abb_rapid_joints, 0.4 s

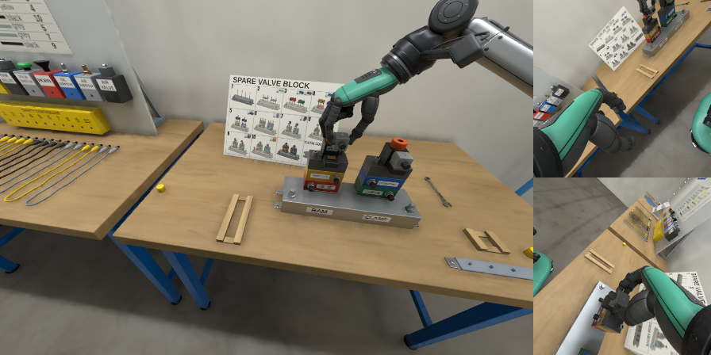R joints 105 60 -70 91 116 -84 -39, 525 -218 235, -1 0 -100, 26 96 0, 22, tips 14 30 124, 23 66 125, 6 67 125, -10 43 56, -22 42 51. L joints 99 124 -40 134 133 -84 -8, 269 329 302, -1 0 -100, -86 50 1, 55, tips 15 -12 124, 24 -81 125, 6 -82 126, -9 -40 66, -22 -39 59. Torso joints 176. Base. Camera 183 -10 429, 76 -10 -65, -11 -99 2
T_ROB_R: MoveAbsJ [104.9,59.6,-70.1,91.3,116.2,-84.2,-38.7], vmax, fine, tool0;
T_ROB_R: g_MoveTo 21.9;
T_ROB_R: Set_thumb [14.3,29.6,123.8];
T_ROB_R: Set_index [23.3,66.2,125.1];
T_ROB_R: Set_middle [5.7,66.7,125.1];
T_ROB_R: Set_ring [-10.2,43.0,56.1];
T_ROB_R: Set_little [-21.9,41.7,50.7];
T_ROB_L: MoveAbsJ [98.9,124.3,-40.3,134.3,133.4,-83.8,-7.7], vmax, fine, tool0;
T_ROB_L: g_MoveTo 54.5;
T_ROB_L: Set_thumb [14.9,-11.8,124.2];
T_ROB_L: Set_index [23.6,-80.8,125.1];
T_ROB_L: Set_middle [5.9,-81.7,125.5];
T_ROB_L: Set_ring [-9.4,-39.8,65.8];
T_ROB_L: Set_little [-21.6,-39.3,59.1];
Set_torso [176.5];
Set_base [0.0,0.0,0.0];

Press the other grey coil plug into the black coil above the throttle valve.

T_ROB_R: MoveAbsJ [103.6,60.5,-70.0,92.8,115.8,-82.2,-39.2], vmax, fine, tool0;
T_ROB_R: g_MoveTo 6.8;
T_ROB_R: Set_thumb [17.8,59.7,111.7];
T_ROB_R: Set_index [21.2,49.3,119.0];
T_ROB_R: Set_middle [5.3,50.9,118.2];
T_ROB_R: Set_ring [-10.6,42.4,55.7];
T_ROB_R: Set_little [-21.5,41.7,50.6];
T_ROB_L: Set_thumb [14.8,-11.4,124.2];
T_ROB_L: Set_index [23.6,-81.4,125.1];
T_ROB_L: Set_middle [6.0,-82.1,125.5];
T_ROB_L: Set_ring [-9.4,-39.9,65.3];
T_ROB_L: Set_little [-21.5,-39.3,59.1];
